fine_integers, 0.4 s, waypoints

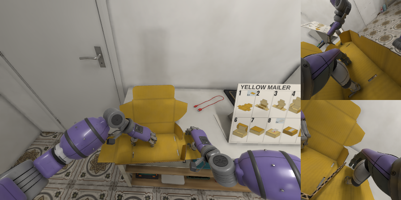R 480 -164 785, 40 13 -91, 91 5 41, 37, tips 16 24 123, 21 77 125, 4 77 125, -12 77 122. L 444 63 777, 6 0 -100, -3 100 0, 74, tips 17 -3 125, 20 -92 125, 4 -92 125, -13 -92 122. Base. Camera 171 6 1315, 75 6 -66, 8 -100 0
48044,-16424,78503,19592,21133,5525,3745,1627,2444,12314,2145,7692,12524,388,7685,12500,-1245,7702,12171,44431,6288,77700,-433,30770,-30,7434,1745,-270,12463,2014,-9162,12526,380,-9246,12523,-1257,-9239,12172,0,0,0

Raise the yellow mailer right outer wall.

46969,-16509,78142,19971,20688,5377,5307,1423,846,12423,2142,7660,12527,390,7685,12497,-1243,7765,12173,43958,6528,76508,324,30905,-52,5918,1894,-721,12563,2137,-8860,12604,418,-9267,12542,-1214,-9266,12171,-25,-9,-1
